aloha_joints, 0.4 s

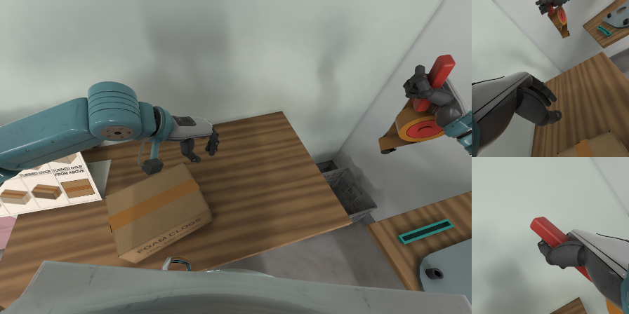R joints 28 69 -37 85 12 35 129, 533 -346 1222, 31 95 -9, 90 -26 34, 0, tips 52 70 94, 20 39 71, 7 39 68. L joints 57 50 -61 132 55 -68 28, 384 104 1113, 5 -5 -100, -68 73 -7, 21, tips 15 -29 124, 21 -65 126, 4 -65 125. Torso joints 450. Base. Head 4 54. Camera 102 5 1497, 59 4 -81, 7 -100 0
[0.990, 0.876, -1.069, 2.312, 0.951, -1.183, 0.496, 0.22, 0.015, -0.029, 0.124, 0.021, -0.065, 0.126, 0.004, -0.065, 0.125, 0.495, 1.204, -0.644, 1.483, 0.216, 0.604, 2.258, 0.00, 0.052, 0.070, 0.094, 0.020, 0.039, 0.071, 0.007, 0.039, 0.068, 0.450, 0.000, 0.000, 0.000, 0.070, 0.942]

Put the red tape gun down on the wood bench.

[0.989, 0.878, -1.069, 2.313, 0.951, -1.182, 0.496, 0.22, 0.015, -0.029, 0.124, 0.021, -0.065, 0.125, 0.004, -0.066, 0.125, 0.534, 1.195, -0.732, 1.605, 0.027, 0.206, 2.049, 0.00, 0.048, 0.082, 0.086, 0.019, 0.037, 0.069, 0.007, 0.041, 0.058, 0.450, 0.000, 0.000, 0.000, 0.068, 0.943]
